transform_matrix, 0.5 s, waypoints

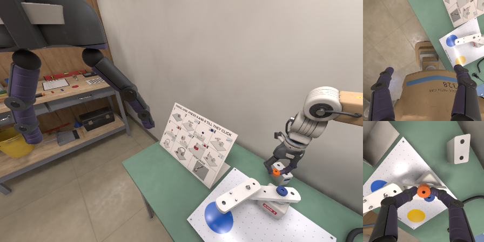R 336 -457 187, 0 -1 -100, -26 -97 0, 22, tips 0 -19 145, 0 20 146. L 276 64 546, 0 0 -100, 0 -100 0, 126, tips 0 75 146, 0 -74 147. Base. Camera 102 -23 664, 79 -18 -58, -22 -98 0
right matrix: 0.965 -0.261 0.004 0.336 -0.261 -0.965 -0.006 -0.457 0.006 0.005 -1.000 0.187; gripper: 0.022; thumb: 0.000 -0.019 0.145; index: 0.000 0.020 0.146
left matrix: 1.000 0.001 -0.002 0.276 0.001 -1.000 0.003 0.064 -0.002 -0.003 -1.000 0.546; gripper: 0.126; thumb: 0.000 0.075 0.146; index: 0.000 -0.074 0.147
base: 0.000 0.000 0.000

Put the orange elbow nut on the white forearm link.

right matrix: 0.893 0.451 0.002 0.329 0.451 -0.893 0.003 -0.358 0.003 -0.002 -1.000 0.211; gripper: 0.007; thumb: 0.000 -0.006 0.140; index: 0.000 0.000 0.138
left matrix: 1.000 0.000 -0.002 0.276 0.000 -1.000 0.002 0.065 -0.002 -0.002 -1.000 0.546
